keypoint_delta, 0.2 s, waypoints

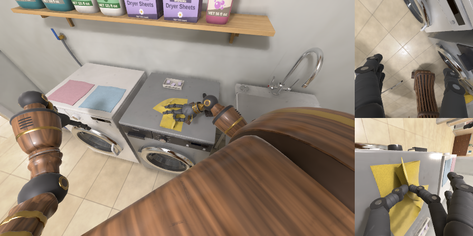R -14 618 497, -74 65 13, -64 -76 12, 0, tips 0 -21 144, 23 78 145, 0 -5 144, -23 77 145. L -534 585 361, 0 100 0, 86 0 51, 126, tips 0 76 145, 23 -74 147, 0 -74 147, -23 -74 147. Camera 675, 0 78 62, 100 0 0

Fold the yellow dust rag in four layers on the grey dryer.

R509514498499498501499498501t500509497i500501500m500489493r500501500 L500500500
